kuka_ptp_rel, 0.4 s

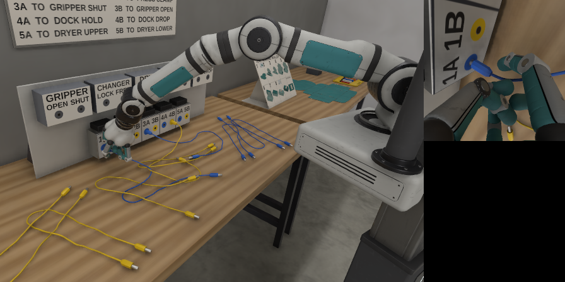R joints -44 72 56 -28 27 -96, 678 521 64, 48 16 -86, -85 34 -41, 35, tips 0 29 99, 20 -7 147, 16 22 108, -12 17 147, 14 5 118. Torso joints 784. Base. Camera -252 791 593, 71 -54 -45, -57 -82 9

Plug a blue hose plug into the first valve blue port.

GRIP(29.5)
SET_index({index_x -12.9, index_y 4.0, index_z -3.0})
SET_ring({ring_x 6.8, ring_y -9.9, ring_z -2.9})
